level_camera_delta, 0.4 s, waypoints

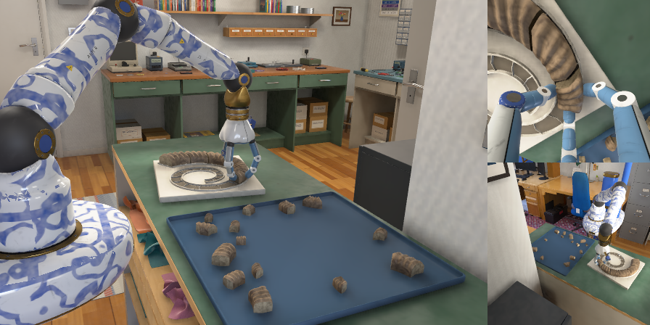R -11 398 1099, 0 100 0, 57 0 -82, 34, tips 0 -26 146, 25 14 147, -18 11 146. Base. Camera 441, 1 32 95, 100 -2 0

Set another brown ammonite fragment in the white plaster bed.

R497505503500502500485t501504499i492493497m502500499 B500500500
